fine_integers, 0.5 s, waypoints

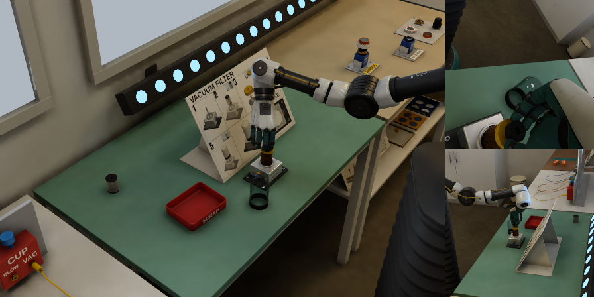R 537 -290 130, 1 0 -100, -19 98 0, 20, tips 16 30 124, 22 66 126, 4 64 125, -12 59 121, -28 61 110. Base. Camera 423 1041 1161, 15 -77 -62, -98 -19 0
53697,-28971,12980,-2926,31156,-42,1999,1630,2977,12393,2186,6594,12608,379,6358,12499,-1246,5925,12139,-2795,6142,10951,0,0,0

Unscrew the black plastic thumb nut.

53494,-29039,12956,7499,30511,-28,3477,1520,2177,12399,2089,7298,12511,352,7084,12484,-1248,7163,12138,-2798,7427,10955,6,-5,-1
